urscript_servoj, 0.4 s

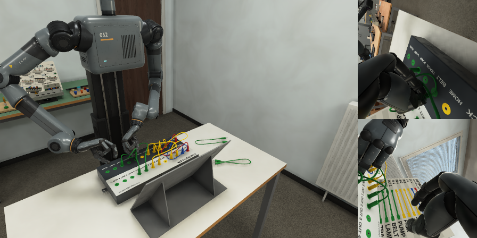R joints -24 60 -44 106 15 35 -19, 347 -194 175, 67 35 -65, 19 77 61, 25, tips 17 26 123, 25 67 125, 6 67 124, -13 40 67. L joints -21 18 -41 103 -159 37 98, 280 -48 98, 53 5 -85, 10 99 11, 0, tips 17 -36 124, 24 -49 124, 6 -57 126, -13 -42 60. Torso joints 901. Base. Camera 1104 -448 763, -68 57 -46, 63 77 2
servoj([-0.4262, 1.0407, -0.7623, 1.8465, 0.2554, 0.6115, -0.3380]) # right
rq_move(189) # right
set_thumb([0.017, 0.026, 0.123]) # right
set_index([0.025, 0.067, 0.125]) # right
set_middle([0.006, 0.067, 0.124]) # right
set_ring([-0.013, 0.040, 0.067]) # right
servoj([-0.3658, 0.3221, -0.7200, 1.8063, -2.7711, 0.6511, 1.7129]) # left
rq_move(254) # left
set_thumb([0.017, -0.036, 0.124]) # left
set_index([0.024, -0.049, 0.124]) # left
set_middle([0.006, -0.057, 0.126]) # left
set_ring([-0.013, -0.042, 0.060]) # left
set_torso([0.901])
set_base([0.000, 0.000, 0.0000])

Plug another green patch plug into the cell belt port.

servoj([-0.4267, 1.0405, -0.7620, 1.8472, 0.2553, 0.6107, -0.3386]) # right
set_index([0.026, 0.068, 0.124]) # right
set_middle([0.006, 0.068, 0.124]) # right
servoj([-0.3714, 0.3686, -0.7078, 1.8231, -2.7244, 0.6357, 1.6961]) # left
rq_move(255) # left
set_thumb([0.017, -0.041, 0.122]) # left
set_index([0.024, -0.048, 0.124]) # left
set_middle([0.006, -0.052, 0.124]) # left
set_ring([-0.014, -0.042, 0.060]) # left
set_base([0.000, 0.000, -0.0003])
